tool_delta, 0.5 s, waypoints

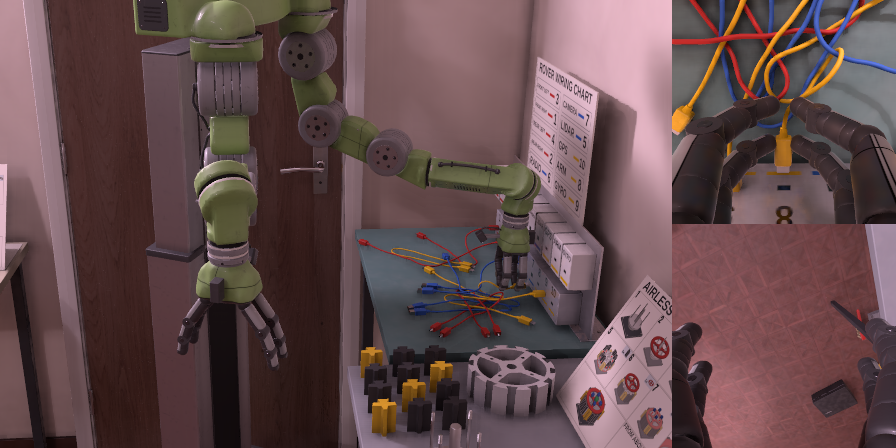R -153 654 1141, 0 100 0, 96 0 -29, 126, tips 18 -74 147, 18 74 147, -18 74 147, -18 -74 147. L 419 869 1837, -2 100 0, -5 0 100, 7, tips 18 12 146, 18 -11 147, -18 -13 147, -18 13 147. Base. Camera 918, 0 37 93, 100 -1 0

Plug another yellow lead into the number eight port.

R500500500500500500500 L492500501500500499501t500499500i500500500m500520491r500480491 B500500500
